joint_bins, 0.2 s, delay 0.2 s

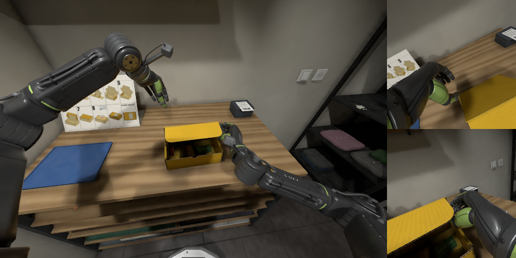R joints 45 44 -62 130 -13 -73 126, 521 -101 137, 68 56 -48, 73 -59 35, 9, tips 16 42 123, 21 70 126, 4 62 125, -12 60 122, -27 63 109. L joints 100 36 -73 92 73 -83 67, 571 114 255, 1 -27 -96, -99 -12 3, 36, tips 15 -22 125, 21 -72 126, 4 -72 125, -13 -73 121, -28 -74 109. Torso joints 344. Base. Head 0 40. Camera 108 0 502, 77 0 -64, 0 -100 0

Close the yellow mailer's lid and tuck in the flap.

128 128 128 128 128 128 128 16 128 128 128 128 128 128 128 128 128 128 128 128 128 128 128 130 104 122 114 132 113 123 95 128 128 128 128 128 128 128 128 128 128 128 128 128 128 128 128 128 128 128 128 128
